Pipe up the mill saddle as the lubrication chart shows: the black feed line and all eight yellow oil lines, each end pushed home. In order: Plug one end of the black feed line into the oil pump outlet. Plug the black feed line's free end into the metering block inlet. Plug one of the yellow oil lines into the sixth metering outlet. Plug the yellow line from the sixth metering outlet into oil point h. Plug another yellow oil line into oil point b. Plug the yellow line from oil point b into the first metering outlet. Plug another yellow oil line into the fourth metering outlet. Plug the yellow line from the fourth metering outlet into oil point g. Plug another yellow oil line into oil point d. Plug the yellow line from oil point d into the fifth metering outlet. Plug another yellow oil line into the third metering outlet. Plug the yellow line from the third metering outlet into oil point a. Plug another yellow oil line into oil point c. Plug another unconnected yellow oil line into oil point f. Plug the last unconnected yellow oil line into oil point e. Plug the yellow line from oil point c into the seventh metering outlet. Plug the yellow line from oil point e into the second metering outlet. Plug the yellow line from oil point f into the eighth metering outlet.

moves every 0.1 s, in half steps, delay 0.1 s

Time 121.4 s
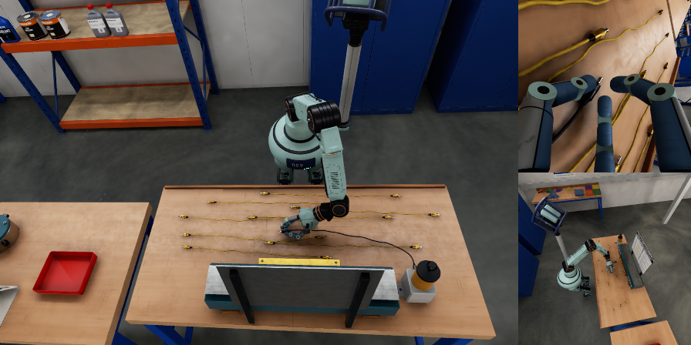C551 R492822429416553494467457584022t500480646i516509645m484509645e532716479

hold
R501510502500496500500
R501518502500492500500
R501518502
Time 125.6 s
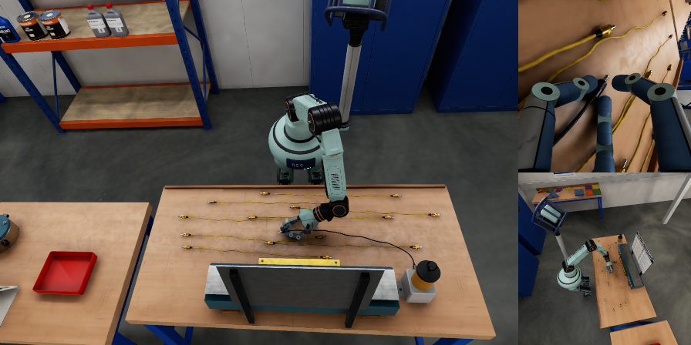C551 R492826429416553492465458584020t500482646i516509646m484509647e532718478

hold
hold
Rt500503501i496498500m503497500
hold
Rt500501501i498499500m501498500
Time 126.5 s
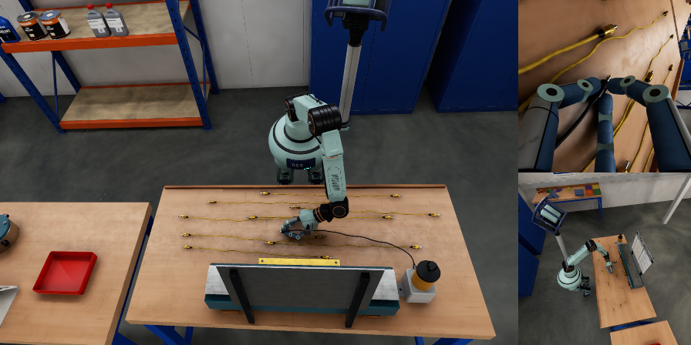C551 R492826429416553492465458584010t500487646i510506644m489508646e532718477

Rt500502499m502496498
hold
R500498500i501500501
R500494500
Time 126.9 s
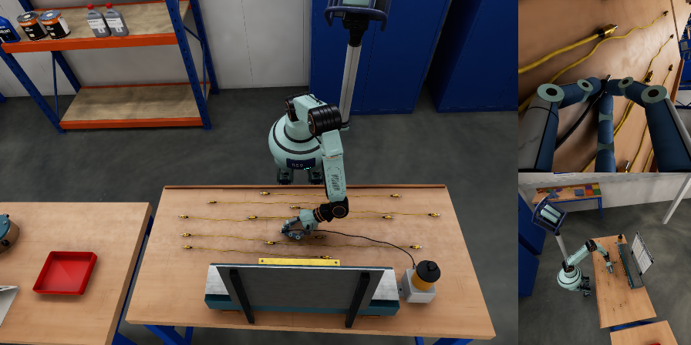C551 R492826429416553492465458584009t500486646i508505644m489508646e532719477

R501488502
R501486502
R502484499t500503499m501496499
R502482499
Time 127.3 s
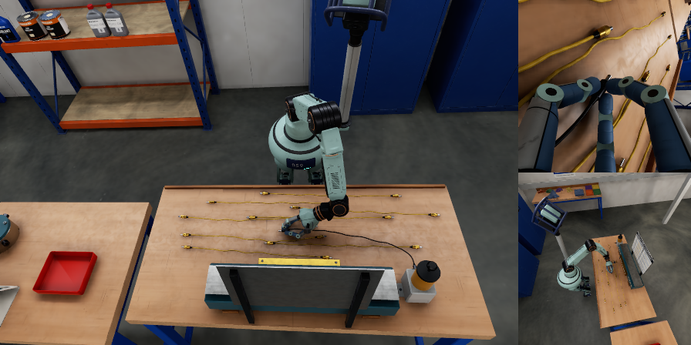C551 R492824429416553492465458584009t500486646i509505645m489508646e532717478

R500484500
hold
hold
hold
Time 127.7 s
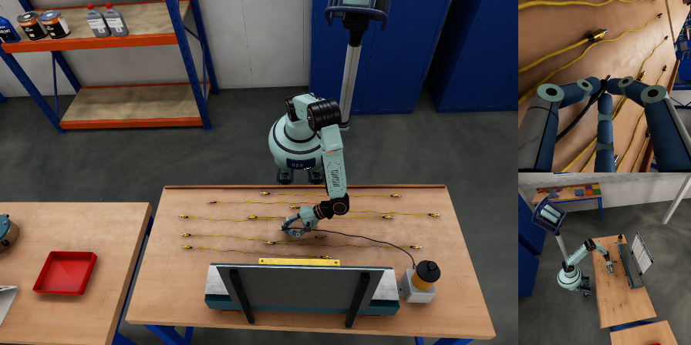C551 R492821429416553492465458584009t500486646i509505645m488507646e532715480

R502488499500498500500
R504476499500496500500
R504460499500492500500
R504450501500488500500
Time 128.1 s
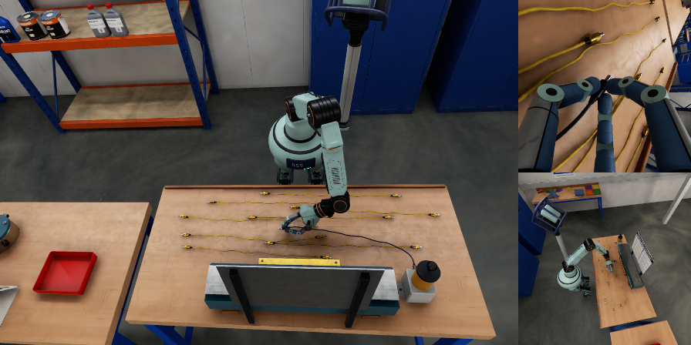C551 R493818429416553490463458583009t500486646i509505645m488507646e532713481

R506448500500488500500
R506454500500488500500
R510464498500482500500
R516472496501476502500
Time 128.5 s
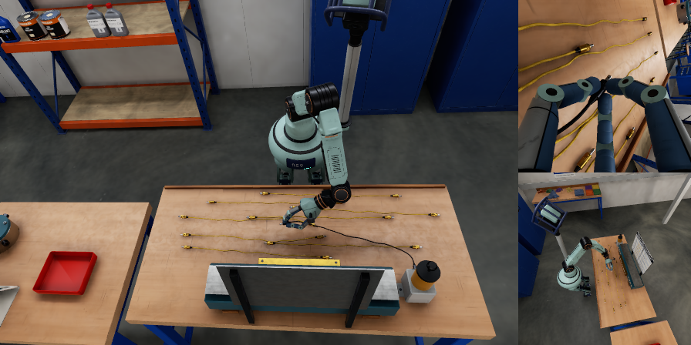C551 R494807428418553481455458579009t500486646i509505645m488507646e531704488

R519476493501474502500
R521476492500474500500
R521478494499474498500
R522480496500474500500
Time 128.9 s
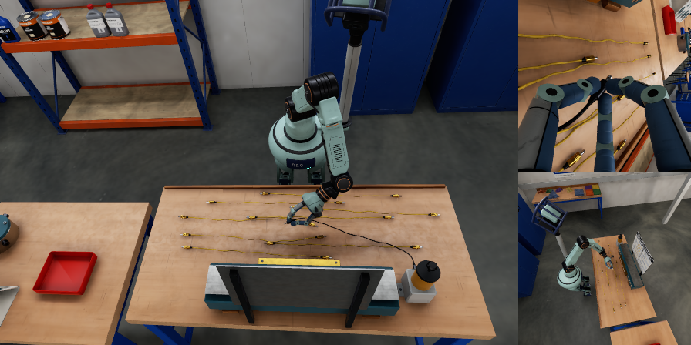C551 R499802427423553465440457568009t500486646i509505645m488507646e530698495

R521480494500474500500
R521480492500472500500
R518482491500474500500
R518480491500474500500
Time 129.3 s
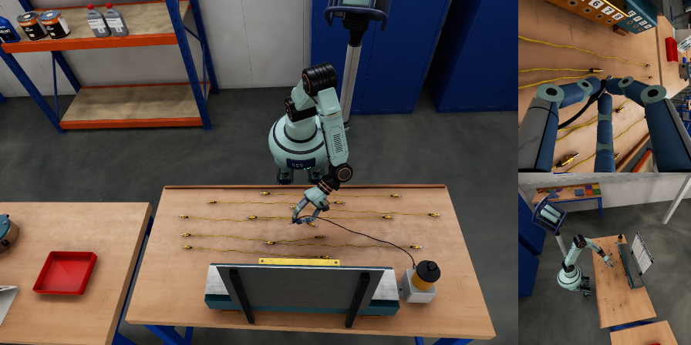C551 R504797425431553450428457554009t500486646i509505645m488507646e529693501

R520480491500474500500
R519480489499472498500
R520482491499472498500
R521484492500474500500
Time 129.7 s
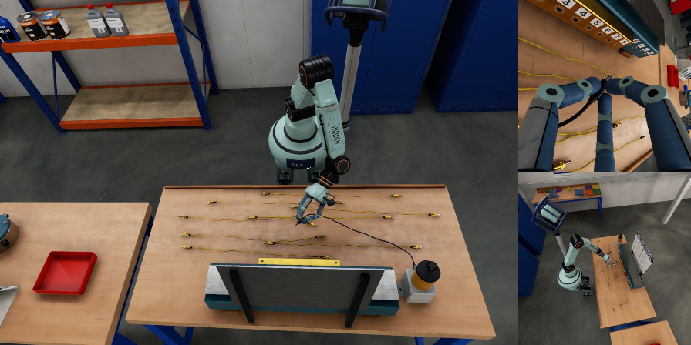C551 R508793422443553437418458539009t500486646i509505645m488507646e527689507

R526494488500474500500
R531506485500472500500
R535514479500472500500
R535518474500474500500
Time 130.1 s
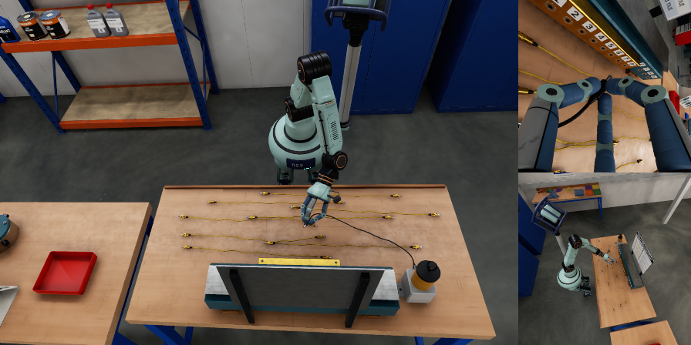C551 R515793419457553427412457521009t500486646i509505645m488507646e525687510

R535522474500474500500
R538524475499472498500
R537522478499472498500
R537524480500472500500t500504498i499500499m503496499
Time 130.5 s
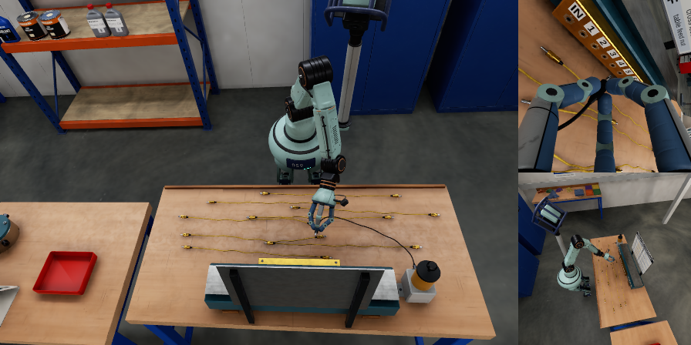C551 R523797413472553420410458504009t500486646i509505645m488507646e526689506

R537526478500474500500t500505498i498499499
R537526478500474500500i498499499m504495498
R532526478499472498500i498499499m505495497
R528528477499474498500m507496497
